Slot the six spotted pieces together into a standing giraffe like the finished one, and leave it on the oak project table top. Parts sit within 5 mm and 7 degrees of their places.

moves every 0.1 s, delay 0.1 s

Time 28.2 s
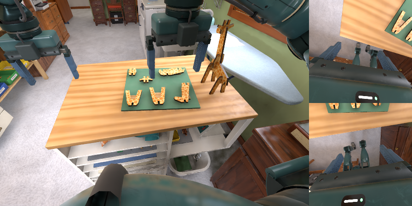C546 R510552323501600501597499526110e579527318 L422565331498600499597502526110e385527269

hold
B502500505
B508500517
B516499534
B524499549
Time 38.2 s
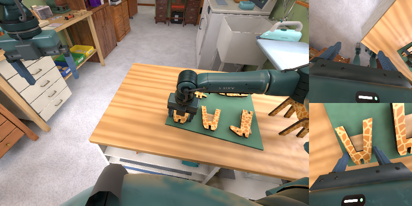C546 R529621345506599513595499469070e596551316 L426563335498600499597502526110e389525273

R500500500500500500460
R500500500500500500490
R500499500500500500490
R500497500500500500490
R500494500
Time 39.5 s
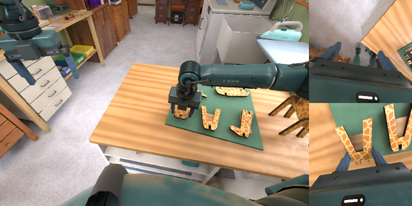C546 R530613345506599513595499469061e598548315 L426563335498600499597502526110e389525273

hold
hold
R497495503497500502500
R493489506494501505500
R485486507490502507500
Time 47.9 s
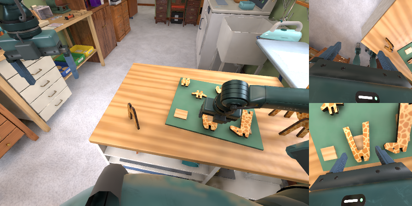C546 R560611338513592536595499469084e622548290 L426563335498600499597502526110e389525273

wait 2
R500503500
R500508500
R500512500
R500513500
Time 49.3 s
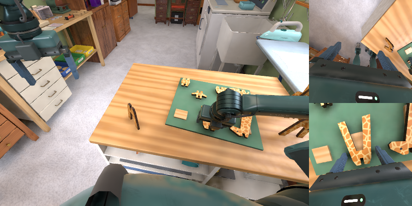C546 R559620337513592536595499469084e620550292 L426564335498600499597502526110e389525273

R500500500500500500460
R500500500500500500460
R500500500500500500460
R500500500500500500460
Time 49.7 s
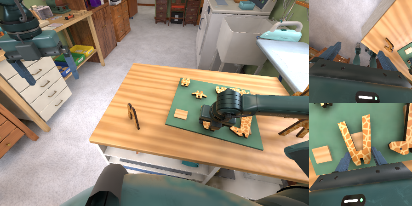C546 R560620337513592536595499469061e620550292 L426564335498600499597502526110e389525273

R500500500500500500490
R500499500500500500490
R500497500500500500490
R500493500
R500489500
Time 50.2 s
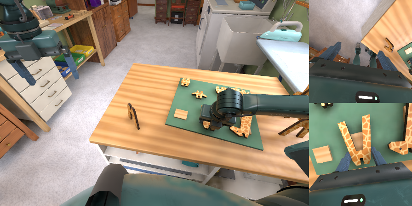C546 R559619337513592536595499469061e621550291 L426564335498600499597502526110e389525273

R501487500
R501487501
R500489500
R500491500
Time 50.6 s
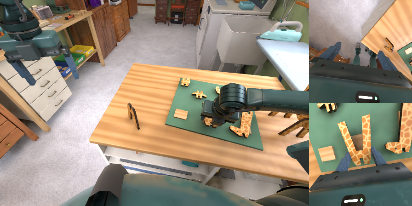C545 R558612337513592536595499469061e619547290 L424562335498600499597502525110e386524272

R500495500
hold
hold
R494493502496501504500
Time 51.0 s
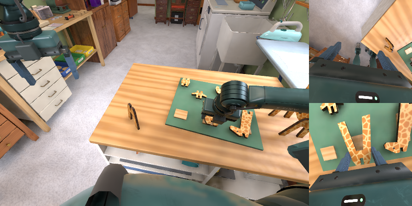C546 R560612338513592536595499469061e621548291 L426564335498600499597502526110e389525273

R487487503493502508500
R479486504490503511500
R472488505488504512500
R467488506486504513500
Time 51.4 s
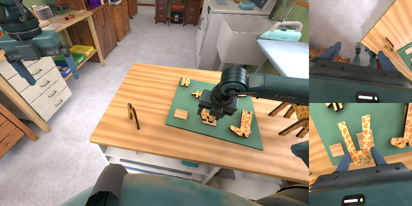C545 R551606338502597524593507465061e618546292 L424562335498600499597502525110e386524272

R463488507485504513500
R461488509485504512500
R460489510486504511500
R462490511486504511500
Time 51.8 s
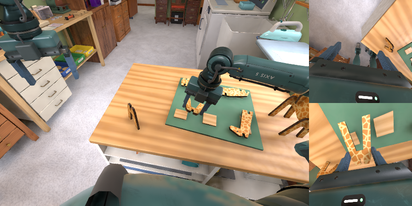C545 R534601341485599502589514457061e610548302 L424562335498600499597502525110e386524272

R465490510485505511500
R468489509485506511500e478503517
R470489508485506511500e480502515
R472490509486506511500
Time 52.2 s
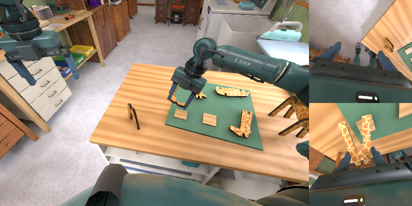C545 R519596345469593482582517446061e599551311 L424562335498600499597502525110e386524272

R474491509486507510500
R476491509485507510500
R478493508485507511500
R480495508486507511500
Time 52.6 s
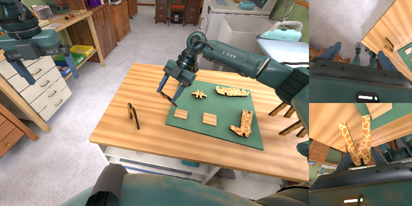C546 R510593350452581466574516435061e592554317 L426563335498600499597502526110e389525273

R483496508486507510500
R485497508485507510500
R487500507484506510500
R490504505484505510500
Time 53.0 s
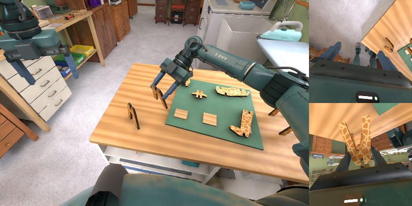C546 R502591354435561454564509423061e584560320 L426563335498600499597502526110e389525273

R492508504485504510500
R494511503486503509500
R495514502488502508500
R497514502493501505500
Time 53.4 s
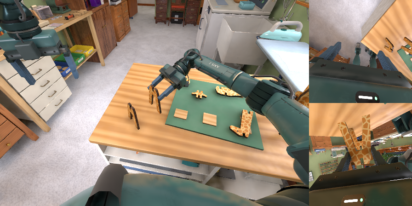C546 R499596355426540446559501419061e577567320 L426563335498600499597502526110e389525273

R499511501
R500506501
hold
hold
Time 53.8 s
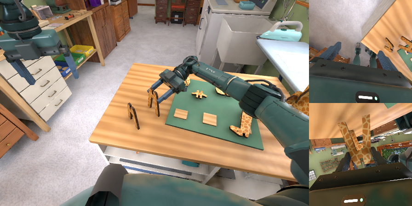C546 R499599356425538445559500419060e575569320 L426563335498600499597502526110e389525273

R500500500
hold
R500501500
R500502499
R500504499
R500504499
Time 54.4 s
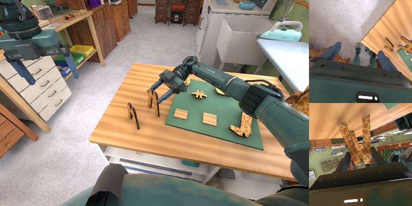C546 R499600355425538445559500419060e575569320 L426563335498600499597502526110e389525273

R500504500
R500504500
R500503500
R500502500
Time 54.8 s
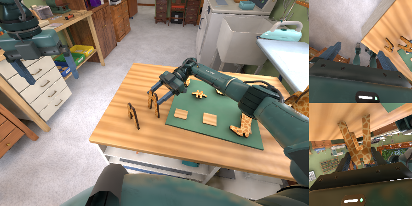C546 R499601355425538445559500419060e575569320 L426563335498600499597502526110e389525273

hold
hold
R500502500500500500523
hold
hold
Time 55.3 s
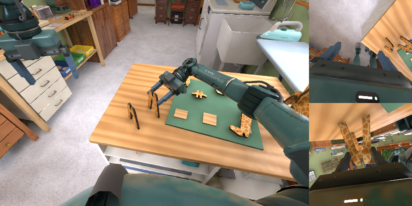C546 R499602355425538445559500419071e574570320 L426563335498600499597502526110e389525273

hold
hold
hold
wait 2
R503499503
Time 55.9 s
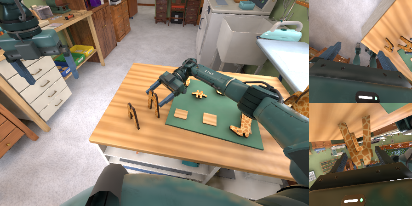C546 R499602355425538445559500419083e574570319 L426563335498600499597502526110e389525273

R506498505
R508496507
R510494509
R514492510500500499500
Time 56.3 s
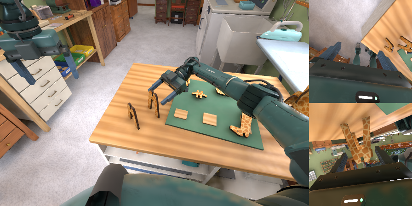C546 R502601358425538445559500419083e574569320 L426563335498600499597502526110e389525273

R519492511500501498500
R525493515501504494500
R531495518502508489500
R537499520502510486500
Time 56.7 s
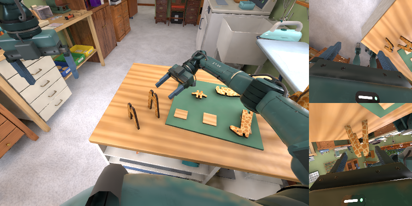C546 R513597365426546451554496416083e578563321 L426563335498600499597502526110e389525273

R542503521502511485500
R545505521502512485500
R548506520502512485500
R550508520502512485500
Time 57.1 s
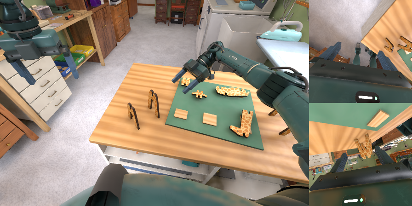C546 R532599374431563465537488408083e586558320 L426563335498600499597502526110e389525273

R553510520503513485500
R553510518503513485500
R553510515502513485500
R552509513502513486500
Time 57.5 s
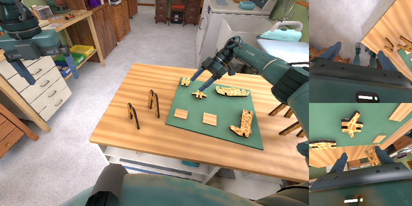C546 R555603381441578480515486402083e592554318 L426563335498600499597502526110e389525273

R552507511503513486500
R551507508503513486500
R549508505503513486500
R545509504503514486500
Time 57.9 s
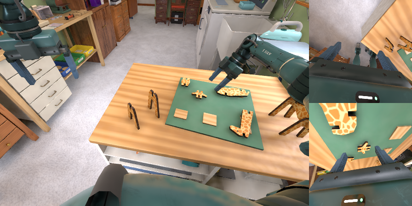C546 R575606385454588492495489401083e597552315 L426563335498600499597502526110e389525273

R540509504504514487500
R531510503504513488500e516494489
R523509502503511490500
R513507502502507494500
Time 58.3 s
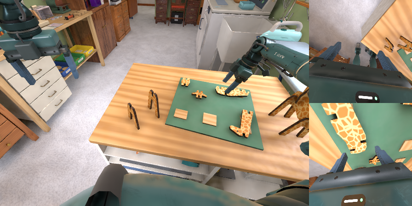C546 R590610387471596505474497404083e605550310 L426563335498600499597502526110e389525273

R506506502500502497500
hold
R499500500500500500500
hold
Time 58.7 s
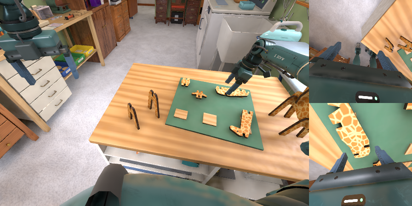C546 R593612387475597506470498405083e605550309 L426563335498600499597502526110e389525273

R500500500
hold
R500501500
R500503500
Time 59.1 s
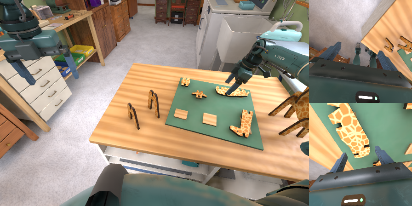C546 R593612387475597506470499405083e606550309 L426563335498600499597502526110e389525273

R500506500
R500510501
R500513501
R500514501
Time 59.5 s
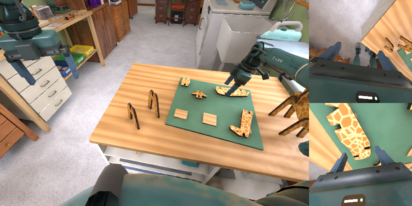C546 R593616387475597506470499405083e605551309 L426563335498600499597502526110e389525273

R499511500
R500507500
R501505500
R500503500
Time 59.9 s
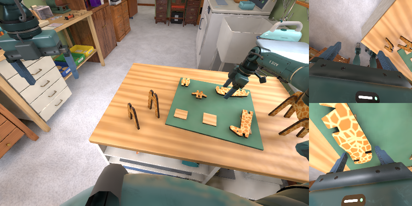C546 R593620388475597506470499405083e604553310 L426563335498600499597502526110e389525273

hold
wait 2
R501500500500500500460
R501500500500500500460
R500500500500500500460
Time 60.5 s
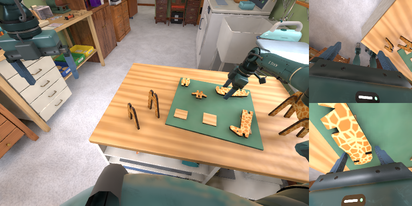C546 R593620388475597506470499405083e603553310 L426563335498600499597502526110e389525273

R499500500500500500460
R500500500500500500460
R500500500500500500490
R500499500500500500490
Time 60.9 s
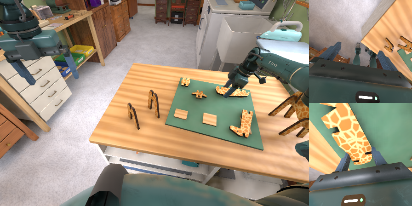C546 R593620388475597506470499405061e603553310 L426563335498600499597502526110e389525273

R500496500500500500490
R500492501
R500489501
R500488500
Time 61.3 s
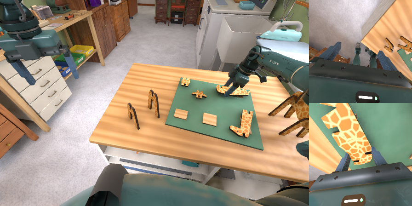C546 R592618388475597507470499405061e604552310 L426563335498600499597502526110e389525273

R501488499
R500489499
R499491500
R499495500
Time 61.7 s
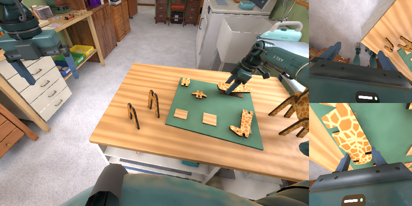C546 R593613388475597507470499405061e605550309 L426563335498600499597502526110e389525273

R500498500
hold
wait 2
R498489501502500501500
R495479502504500504500
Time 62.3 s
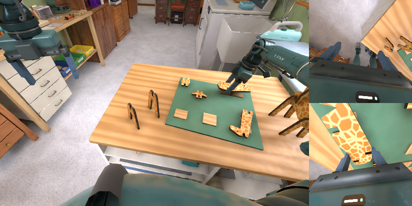C546 R593612388475597506470499405061e605550309 L426563335498600499597502526110e389525273

R488476503507501508500
R480479502510502513500
R475478500510503515500
R474474499509504517500
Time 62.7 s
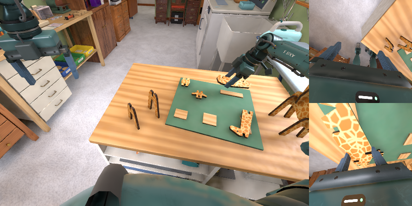C546 R587603389464592517468505405061e611548304 L426563335498600499597502526110e389525273

R472470499507505518500
R472467499506505518500
R471466499504506518500
R470466498503507518500
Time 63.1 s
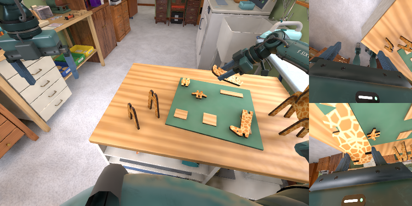C546 R575591388444578530460506409061e617547297 L426563335498600499597502526110e389525273

R469468497502507518500
R469469497502507518500
R468471496501507518500
R467471495500507518500
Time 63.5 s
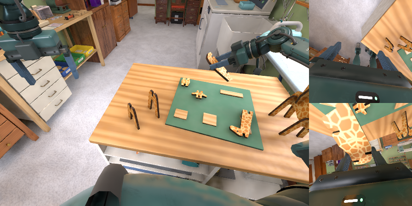C546 R562577387429559539450497414061e620546293 L426563335498600499597502526110e389525273

R467474495499508518500
R468478495499508518500
R468480494499508518500
R468483493498508518500
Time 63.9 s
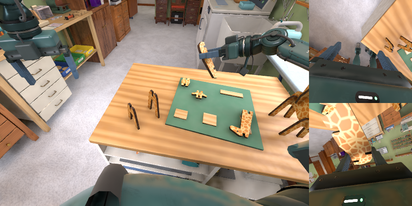C546 R546564385421537549442479421061e622546290 L426563335498600499597502526110e389525273

R467486492497508518500
R467489491497507517500
R467490491497507517500
R469492491496508517500
